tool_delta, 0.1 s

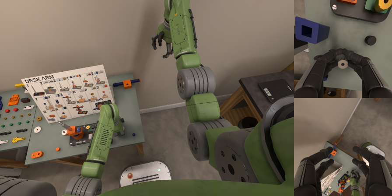R 79 522 580, -11 99 12, 67 16 -72, 49, tips 19 -33 146, 18 32 147, -18 33 147, -18 -34 147. L -170 843 257, 0 100 0, -33 0 95, 0, tips 18 3 146, 18 -7 146, -18 -20 146, -18 20 146. Base. Camera 858, 0 87 49, 100 0 0

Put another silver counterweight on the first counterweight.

R500500500500500500501i500501500m500500499r500500500 L496494485497502499500t500486493i500520489m500520492r500480492 B500500500
